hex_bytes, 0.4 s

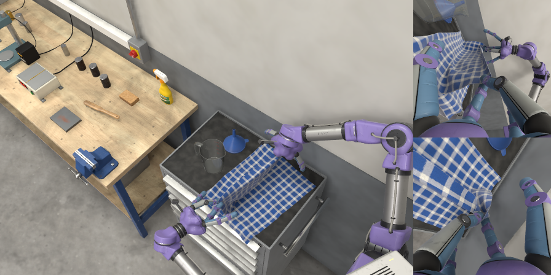R 244 1477 989, 4 93 37, 77 -27 57, 0, tips 0 -9 181, 115 0 177, 2 7 182, -115 0 177. L -63 1482 735, 79 7 61, -25 -88 41, 0, tips 0 8 180, 115 0 177, -10 -2 180, -116 0 177. Camera 1640, -6 81 59, 100 7 0

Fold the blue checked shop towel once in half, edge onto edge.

8248057E980B810808FFF80080080080080080080080080080080080080B8447FE8048227E4FF9800800800800800800800800800800800800
